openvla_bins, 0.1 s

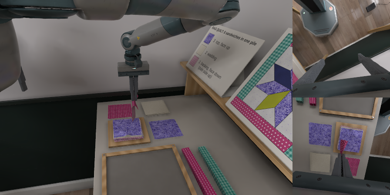R -55 0 883, 0 86 51, -99 8 -14, 2. L -608 -48 863, -1 86 51, -99 -9 13, 128. Base. Camera 598, 1 -86 -51

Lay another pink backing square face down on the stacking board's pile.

132 133 123 128 128 128 5 128 128 128 128 128 128 255 128 128 128
